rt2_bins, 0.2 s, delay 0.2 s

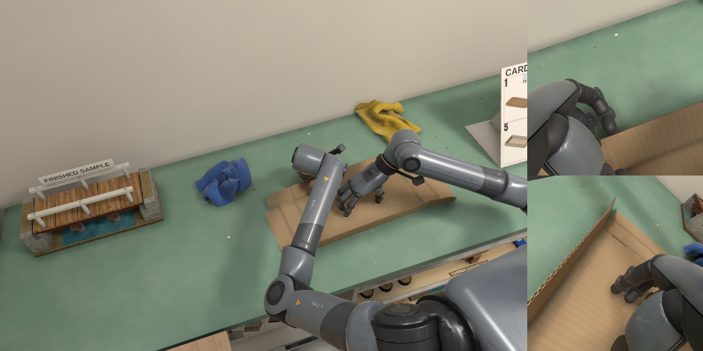R 517 -3 16, 1 2 -100, 8 100 2, 89, tips 17 -6 123, 28 99 125, 6 100 124, -17 99 121. L 634 70 32, -22 -32 -92, -97 -4 24, 24, tips 17 -15 108, 26 -66 104, 6 -44 75, -13 -40 66. Camera -50 464 1027, 60 -19 -77, -38 -92 -7

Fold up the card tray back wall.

0 128 128 128 128 128 128 59 128 128 128 128 128 128 128 128 128 128 128 128 128 128 128 128 128 128 187 128 128 128 128 124 129 128 128 128 128 128 128
